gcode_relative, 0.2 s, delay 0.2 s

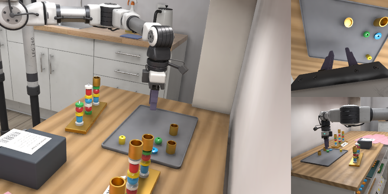R 772 133 91, -1 1 -100, 55 -83 -1, 37. Base. Camera 1141 -587 436, -45 81 -37, 85 52 9

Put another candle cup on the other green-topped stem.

G91 G1 X27.2 Y1.1 Z-9.5 A-0.1 B0.0 C-3.4 S37.3
